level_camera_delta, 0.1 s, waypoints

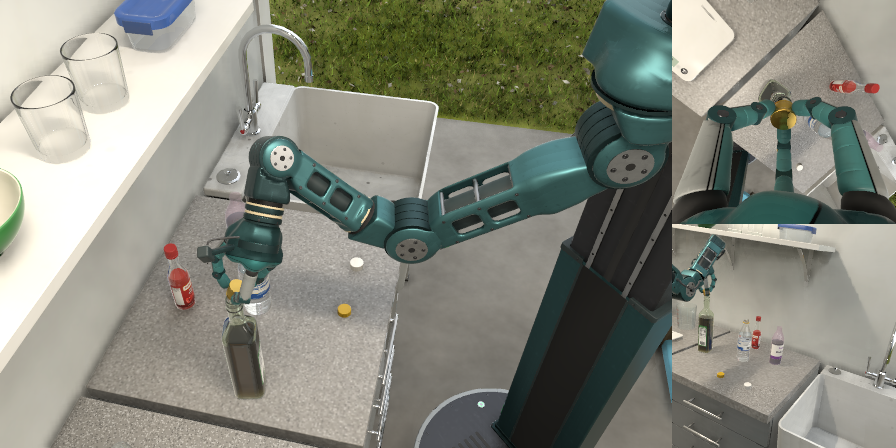R -173 805 659, -36 93 -3, -12 -2 99, 25, tips 0 -21 151, 17 10 151, -19 11 151. Camera 1120, -1 71 71, 100 1 0

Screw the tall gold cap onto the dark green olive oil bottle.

R499506501500500498486t499523487i471485481m531480477
